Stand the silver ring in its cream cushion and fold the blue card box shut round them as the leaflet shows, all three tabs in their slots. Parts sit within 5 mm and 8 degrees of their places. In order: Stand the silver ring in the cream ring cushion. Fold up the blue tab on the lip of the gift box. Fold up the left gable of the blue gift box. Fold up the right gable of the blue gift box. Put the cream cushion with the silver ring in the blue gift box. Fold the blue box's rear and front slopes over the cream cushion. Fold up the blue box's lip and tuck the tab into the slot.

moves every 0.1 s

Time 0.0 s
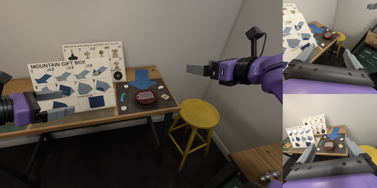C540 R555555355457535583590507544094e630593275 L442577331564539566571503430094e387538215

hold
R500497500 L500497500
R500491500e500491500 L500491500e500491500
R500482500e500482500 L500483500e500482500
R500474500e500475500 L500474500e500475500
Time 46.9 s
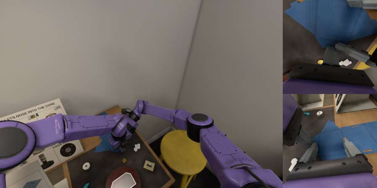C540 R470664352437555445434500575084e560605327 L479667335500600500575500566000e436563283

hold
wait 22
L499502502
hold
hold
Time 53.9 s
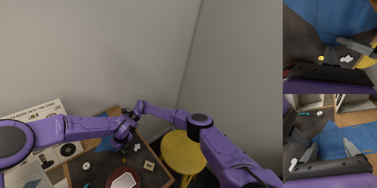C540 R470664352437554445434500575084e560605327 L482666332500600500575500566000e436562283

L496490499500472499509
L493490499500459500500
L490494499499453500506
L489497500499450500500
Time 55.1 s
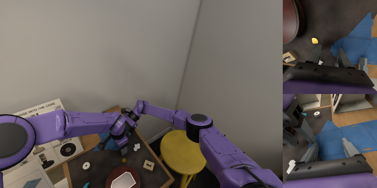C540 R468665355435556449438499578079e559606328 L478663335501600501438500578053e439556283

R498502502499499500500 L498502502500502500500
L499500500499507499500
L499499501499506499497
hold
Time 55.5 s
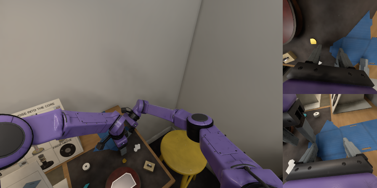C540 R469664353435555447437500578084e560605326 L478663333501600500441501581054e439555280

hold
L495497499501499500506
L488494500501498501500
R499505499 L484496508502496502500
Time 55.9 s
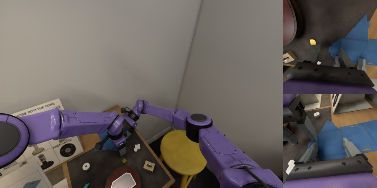C540 R468664353435555447437500577084e559605326 L475662333501600500439500579060e438554280

R500507499 L487503514502494503500
R500510499 L495510517502495502500
R500512500 L504515515
L506516511
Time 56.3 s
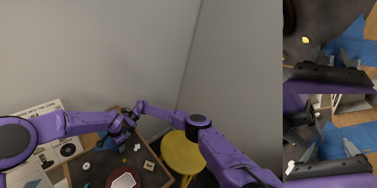C540 R468665353435554447437500577084e558606327 L474665339498600502435497576060e439558282

R501512501 L503514507
L499510506
L496505506
hold
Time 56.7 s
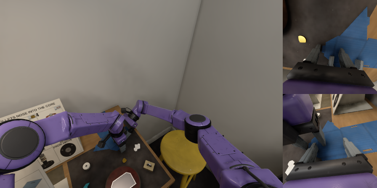C540 R468665354434553447437500577084e558606327 L474668341498600502435497576060e441561283

hold
hold
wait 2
L497502505
L496502506
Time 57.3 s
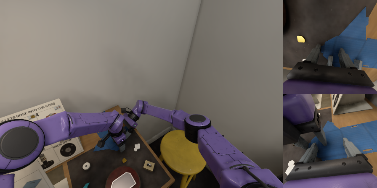C540 R468664354434553446437500577084e558606327 L474668341498600502435497576061e440562283

L496502506
hold
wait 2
L497501505
hold
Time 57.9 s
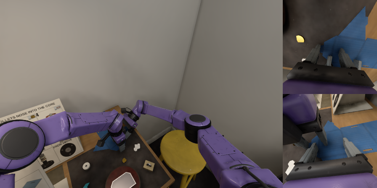C540 R468664354434553447437500577084e558606327 L473668342499600502435498576061e440562284

L497498506
L496496506
hold
hold
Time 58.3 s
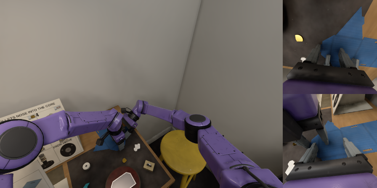C540 R468664354434553446437500577084e558606327 L473666342498600502435497576060e440562283

hold
hold
L500501502
hold
hold
L501502503
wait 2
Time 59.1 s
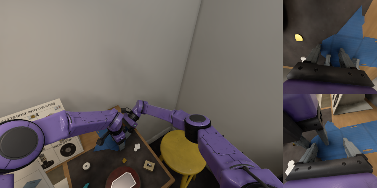C540 R468664354434553446437500577084e558606327 L473666343498600503435497576060e440562283

L499501502
hold
hold
L494498496500500500460
L492495489499500500460
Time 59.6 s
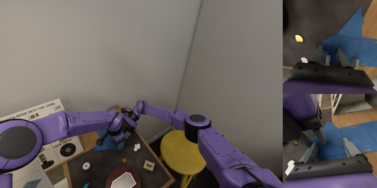C540 R468664354434553446437500577084e558606327 L472666342498600503435497576030e440561283

L499496481498500499460
L511499476497500498480e500487496
L520503476496499497500e505492498
L521506481496499497500
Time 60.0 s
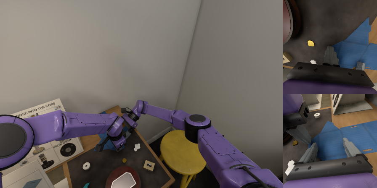C540 R468664354434553446437500577084e558606327 L476665333501600500435501576000e439556282

L515509490
L507511498
L501508505
L497505507
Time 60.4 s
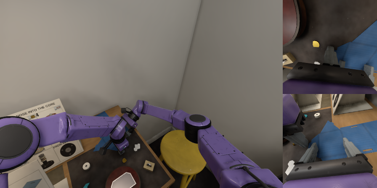C540 R468665354434553446437500577084e558606327 L479668332502600498435503576000e440558282

hold
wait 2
L497502504
L497502505
hold
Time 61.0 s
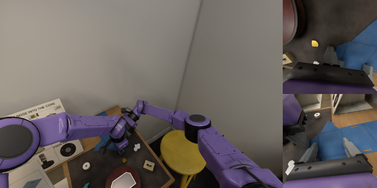C540 R468665354434553447437500577084e558606327 L478668333502600498435503576000e439559283

hold
hold
L496502506
L495502508
L494502508
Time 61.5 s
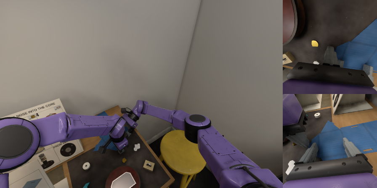C540 R468665354434553447437500577084e558606327 L478668333502600497435504576000e439559283

hold
L495500508
L495499507
hold
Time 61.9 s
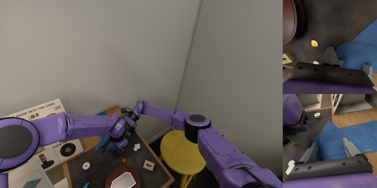C540 R468665354434553447437500577084e558606327 L478668333503600497435504576000e439559283

L495499507
hold
hold
hold
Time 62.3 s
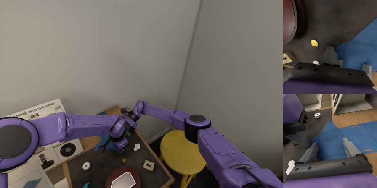C540 R468665354434553447437500577084e558606327 L478667333503600497435504576000e439559283

hold
hold
hold
L495500508
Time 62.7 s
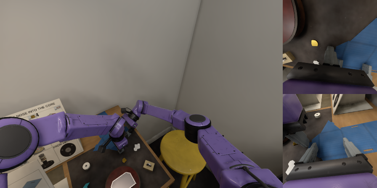C540 R468665354434553447437500577084e558606327 L478667333502600497435504576000e439559283

L494499509
L493499510
L492500510
L492502510
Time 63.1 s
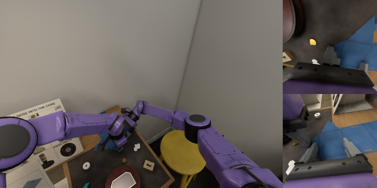C540 R468665354434553447437500577084e557606327 L477666335502600498435503576000e438559283

L494503507
L495502506
L495502505
L496504505
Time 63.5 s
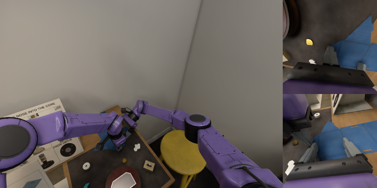C540 R468664354434553446437500577084e558606327 L475666336502600498435503576000e438559283

L497506505
L498505504
hold
hold
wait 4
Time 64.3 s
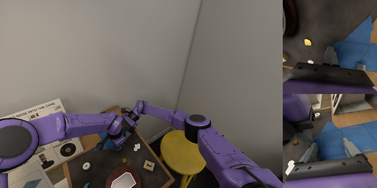C540 R468664354434553447437500577084e558606327 L474667336502600498435503576000e438560283

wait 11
L499502502
L498496501500501500500
L496490499500505500500
L490486496500521500500
L484487494501538500500
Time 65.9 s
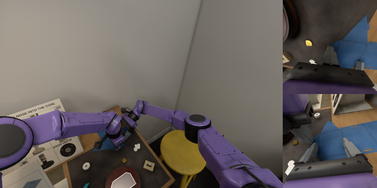C540 R468664354434553446437500577084e558606327 L473664335502600498441502581000e436557282

L479489493501550501500
L476491492501554501500
L474493492501555501500e477490491
L471495492500556500500e475492490
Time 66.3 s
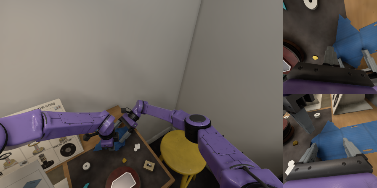C540 R468665354434553446437500577084e558606327 L466660332500600500501500600000e428554278

L466499492500556500500
L461502493500556500500
L457505494500556500500
L454508496500554500500
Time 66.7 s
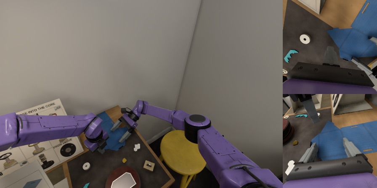C540 R468665354434553446437500577084e558606327 L453660329500600500564500577000e417553274

L455513502499544501500
L460518508499531501500
L473521509500517500500
L486521506500507500500
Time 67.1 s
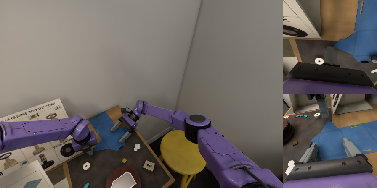C540 R468665354434553446437500577084e558606327 L439665329500600500591500542000e409558272

L495514504
L499507503
hold
hold
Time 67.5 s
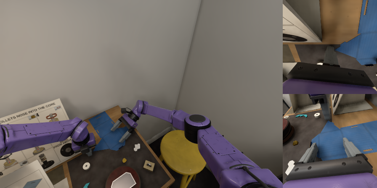C540 R468665354434553447437500577084e558606327 L438668330500600500591500541000e409560272

hold
L502503503
L505503504
L507503504
L509502505
hold
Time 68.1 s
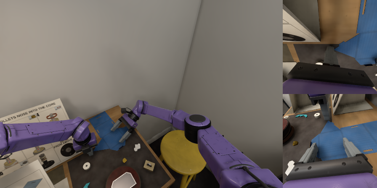C540 R468665354434553447437500577084e558606327 L439668330500600500591500541000e410560273

hold
L504501503
L504500503
L504498503
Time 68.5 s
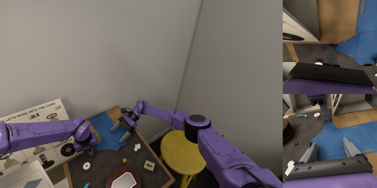C540 R468665354434553446437500577084e558606327 L440668330499600500591501541000e411560273

L504497503
hold
hold
L503500503
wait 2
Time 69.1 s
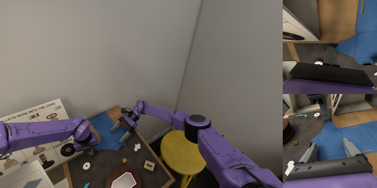C540 R468665354434553446437500577084e558606327 L440667330499600500591501541000e410560273

L504496504
L505492504
L506487505500499499500
L507483506500498499500e504489498
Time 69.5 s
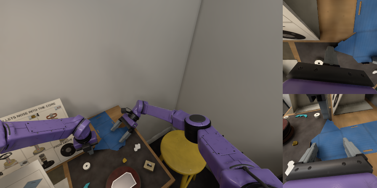C540 R468665354434553446437500577084e558606327 L440665331499600500591501542000e411558273

L510479508500493499500
L514476512500487499500
L520476517500481499500
L526478522501479499500
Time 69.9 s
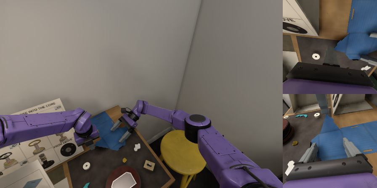C540 R468664354434553447437500577084e558606327 L444656333499600499585501553000e413554273

L532487527501484500500
L534498530500491500500
L533507530
L531514529
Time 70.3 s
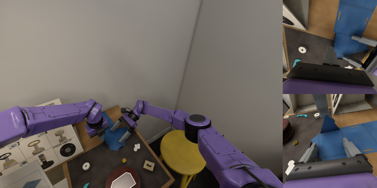C540 R468664353434553446437500577084e558606327 L454653342499600500576501565000e422557278

L526522524
L520528519
L512531512
L505531506
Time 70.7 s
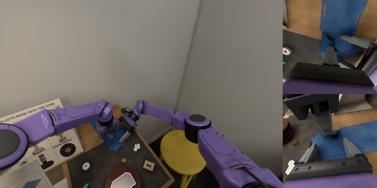C540 R468664354434553446437500577084e558606327 L462661349499600500576501565000e431567283

L501520504
hold
hold
hold
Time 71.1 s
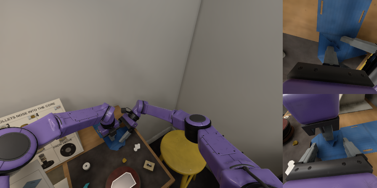C540 R468664354434553446437500577084e558606327 L463666350500600500576500565000e432570284

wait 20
L499502502
hold
hold
L494485499
L489469495
L480463487e478461486
